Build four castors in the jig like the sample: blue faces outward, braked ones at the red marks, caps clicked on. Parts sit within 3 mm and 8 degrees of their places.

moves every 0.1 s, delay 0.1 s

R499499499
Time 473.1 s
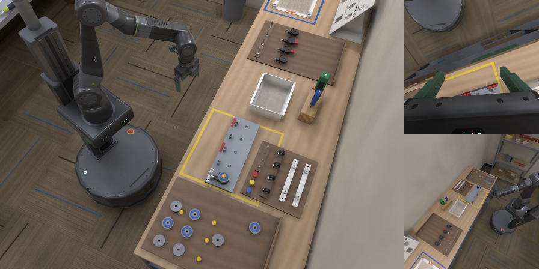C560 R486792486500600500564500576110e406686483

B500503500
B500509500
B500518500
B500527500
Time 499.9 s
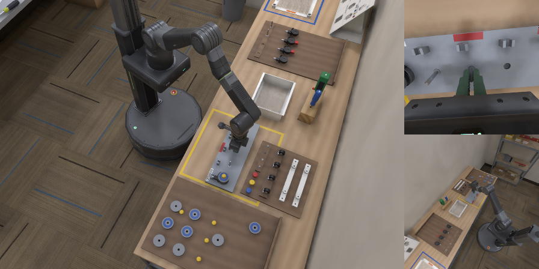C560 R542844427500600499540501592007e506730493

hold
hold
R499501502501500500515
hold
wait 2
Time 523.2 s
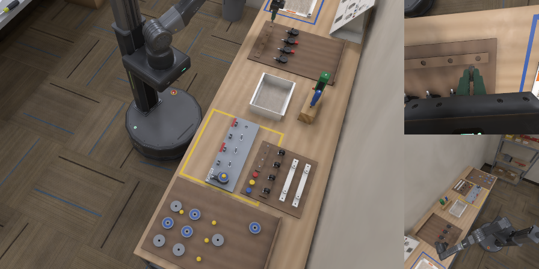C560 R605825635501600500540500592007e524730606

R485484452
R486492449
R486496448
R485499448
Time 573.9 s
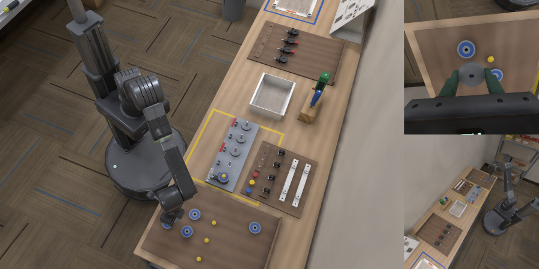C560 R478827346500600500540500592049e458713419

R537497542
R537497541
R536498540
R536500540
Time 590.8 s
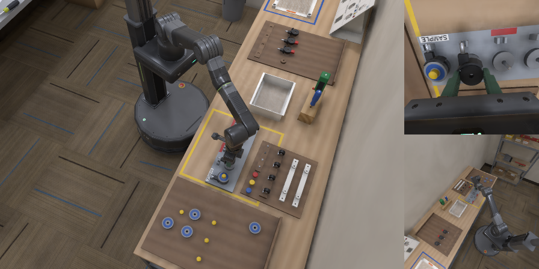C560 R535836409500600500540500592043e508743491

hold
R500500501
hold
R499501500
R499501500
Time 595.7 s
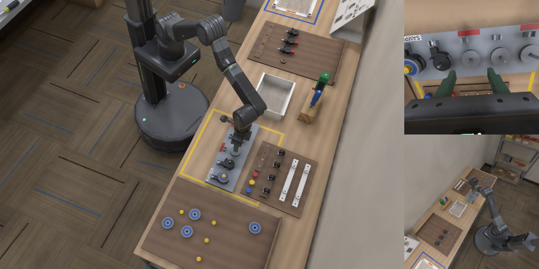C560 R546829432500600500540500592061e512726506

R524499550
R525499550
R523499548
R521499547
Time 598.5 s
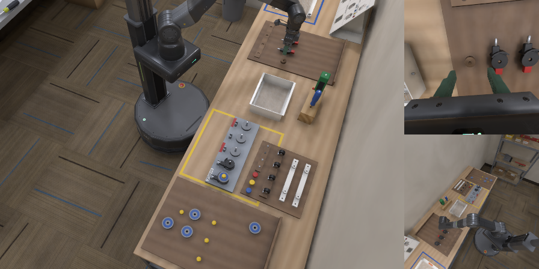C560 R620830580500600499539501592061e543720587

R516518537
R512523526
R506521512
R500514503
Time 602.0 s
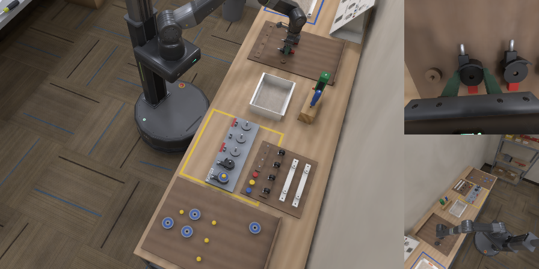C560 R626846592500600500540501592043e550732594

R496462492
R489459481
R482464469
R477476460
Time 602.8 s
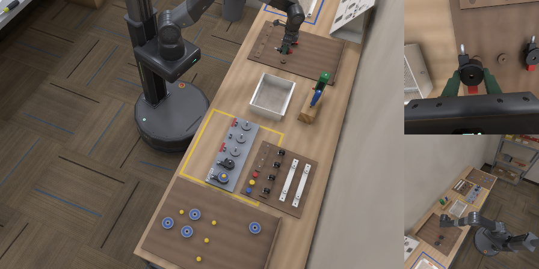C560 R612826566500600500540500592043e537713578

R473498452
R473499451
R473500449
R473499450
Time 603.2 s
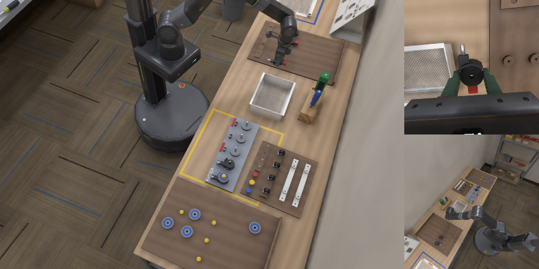C560 R601826544500600500540500592043e532709567

R474498453
R475498454
R476499452500500500500
R476500451
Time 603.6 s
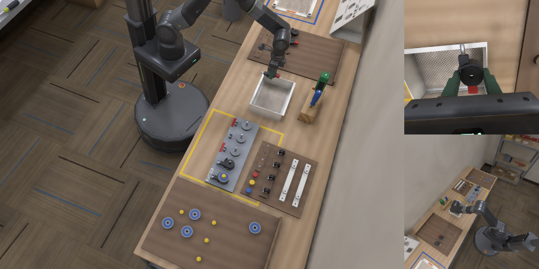C560 R590825523500600500540500592043e527707556

R475501451
R475500451
R476499451
R475499452
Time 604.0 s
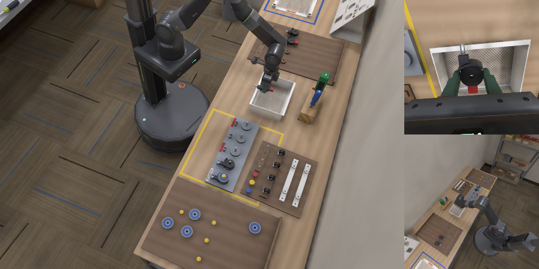C560 R580826501500600500540500592043e524708544

R474500452
R475500452
R475500452
R474499453
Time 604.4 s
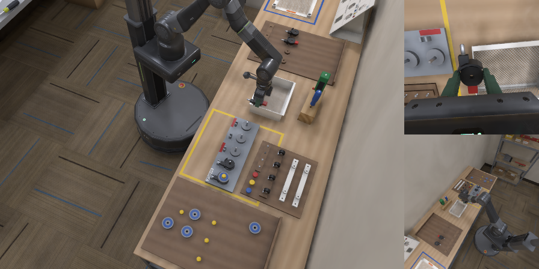C560 R569826479500600500540500592043e520711532

R474499453
R474499453
R474500453
R474501453
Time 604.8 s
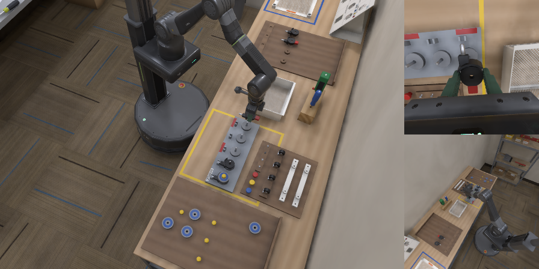C560 R558826458500600500540500592043e515715520

R475502453
R475505453
R475509455
R478516464
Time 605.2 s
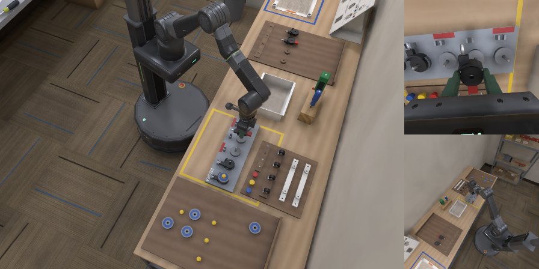C560 R547828437500600500540500592043e512724507

R483520475
R492517487
R498512497
R500505502
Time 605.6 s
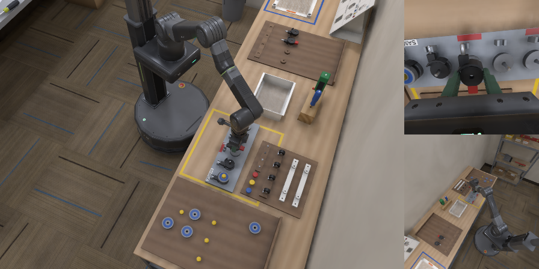C560 R541836427500600500540500592043e511731501

R500501502
hold
R500499501
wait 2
R500499502
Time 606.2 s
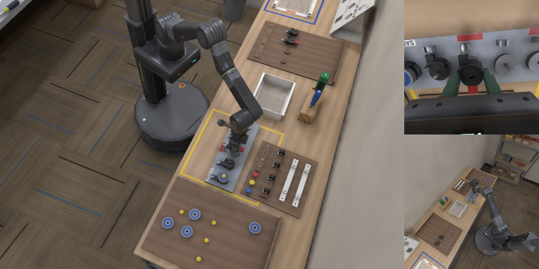C560 R541837427500600500540500592043e511731501

R501499503
hold
hold
hold
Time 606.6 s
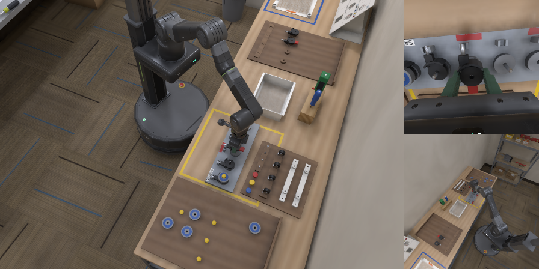C560 R542837427500600500540500592043e511731501

R500498501
hold
R500499501
R500500501
R500501501
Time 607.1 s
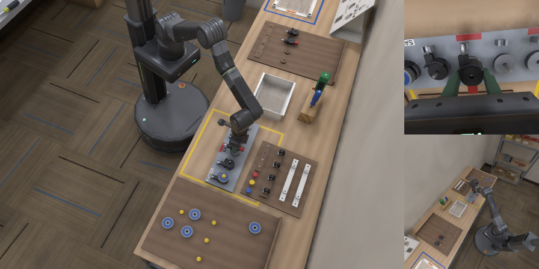C560 R542837427500600500540500592043e511731501

R500501501
R500502501
R501501502
hold
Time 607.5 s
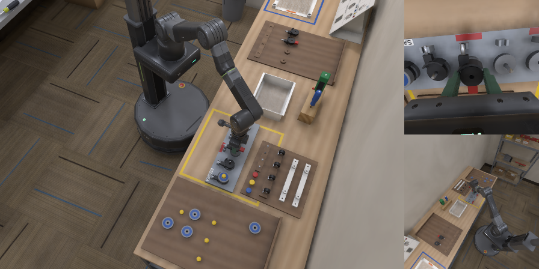C560 R542838427500600500540500592043e511732501

R500499501
hold
hold
R500503501
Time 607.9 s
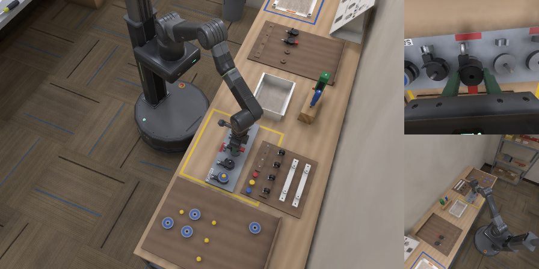C560 R542838427500600500540500592043e512732501

R500507502
R499512502
R498515502
R499512501
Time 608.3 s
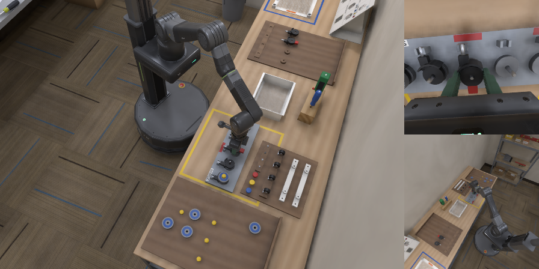C560 R542844428500600500540500592043e512734500

R500506501
R501503502
R501501502500500500514
R500500502500500500513
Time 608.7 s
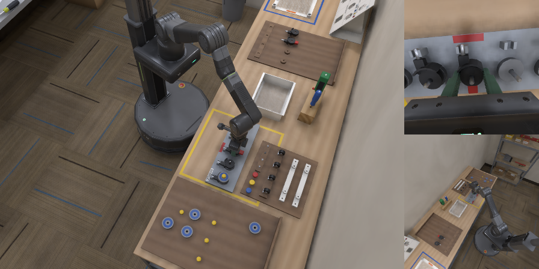C560 R542845427500600500539500592043e513735499

hold
hold
hold
hold
R500492501
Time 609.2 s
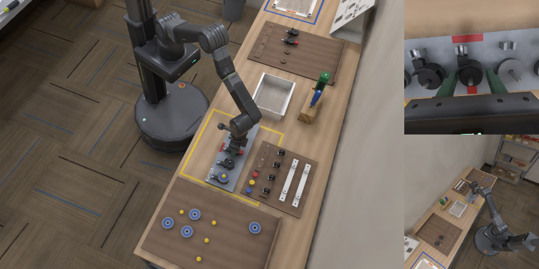C560 R542846428500600500540500592056e513735499

R500484501
R501471503
R503463507500500500505
R510467521
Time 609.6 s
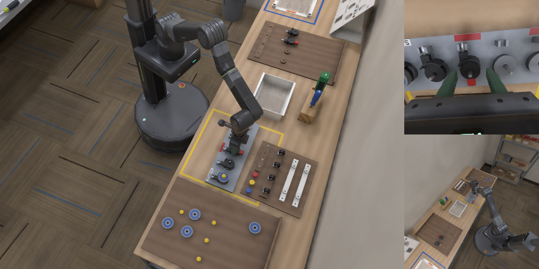C560 R543835429500600500540500592056e511729503

R518476535
R523485546
R524492551
R525497552
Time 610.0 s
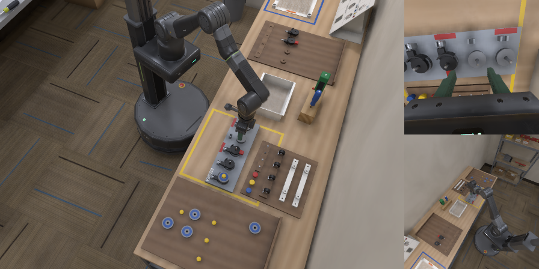C560 R552828447500600500540500592061e514718515

R525499551
R524501550
R522501549
R522499549
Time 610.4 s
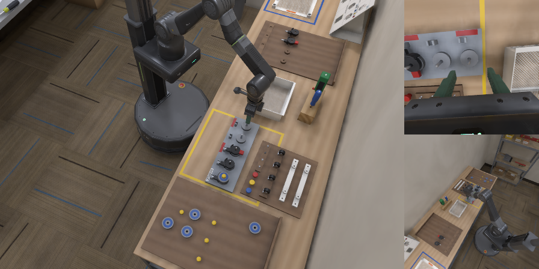C560 R562828469500600500540501592061e518712528

R524497549
R526499550
R526501550
R524500548
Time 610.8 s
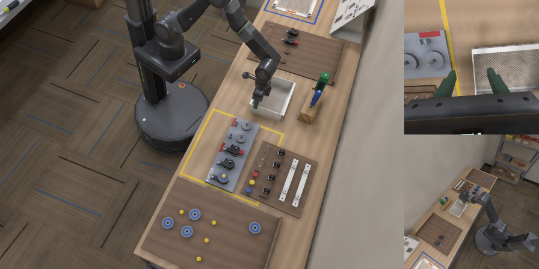C560 R574828491500600499540501592061e523709540

R522499547
R522499549
R524499551
R525499552
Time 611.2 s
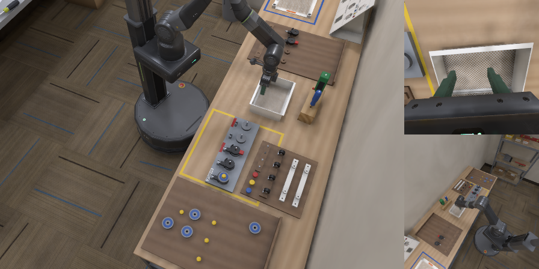C560 R584828513500600499540501592061e527707552

R525500551
R524500549
R525499547
R526498547
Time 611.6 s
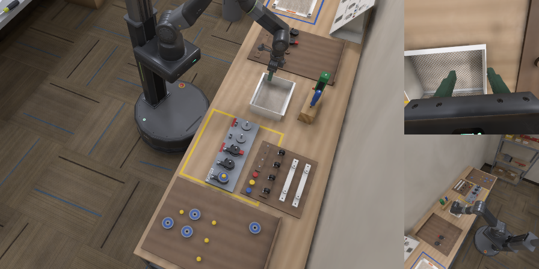C560 R595828535499600499540501592061e531709563

R526498548
R525499550
R524500551
R524500549
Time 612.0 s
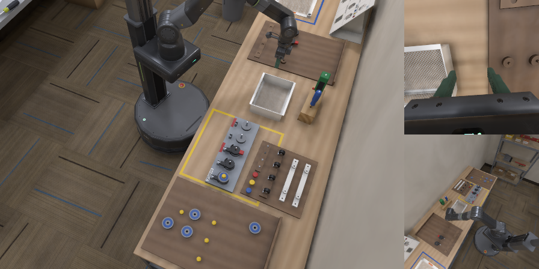C560 R607828557499600499540501592061e536712575

R524500548
R525500549
R524501550
R524500550
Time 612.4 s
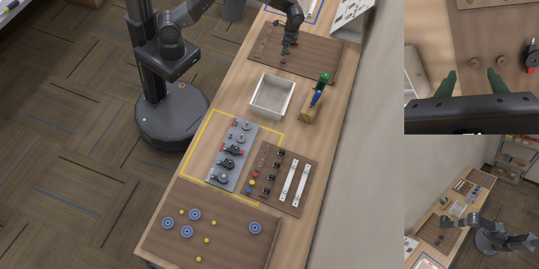C560 R618828579499600499540501592061e541718586

R524498548
R525499546
R525500545
R524500547
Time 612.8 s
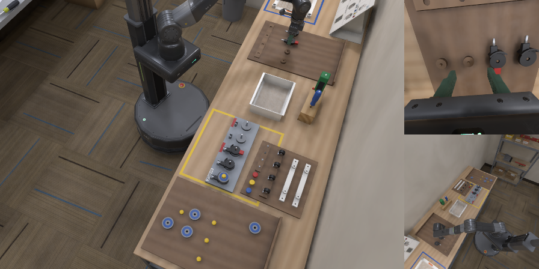C560 R629829599499600499540501592061e547728597

R523499549
R522503549
R521509546
R518518538
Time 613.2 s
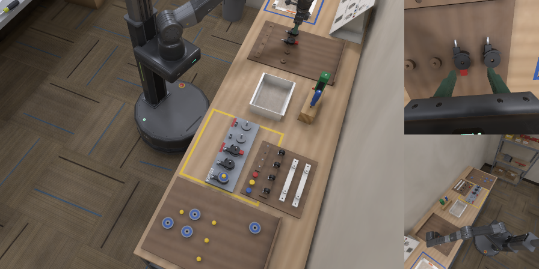C560 R639830621499600499540501592061e552742608

R513525528
R506523515
R501515505
R499505500
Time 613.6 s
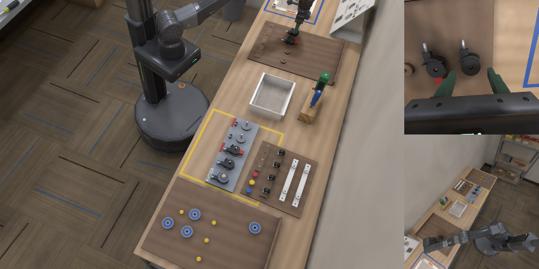C560 R643840629499600500540501592061e556754613

hold
R499499500500499500500
hold
hold
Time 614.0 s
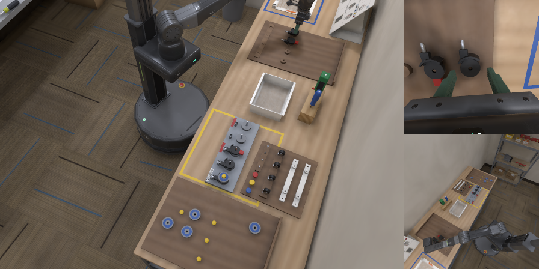C560 R643840629499600500539501592061e556755613

hold
hold
R498499499
R497499498
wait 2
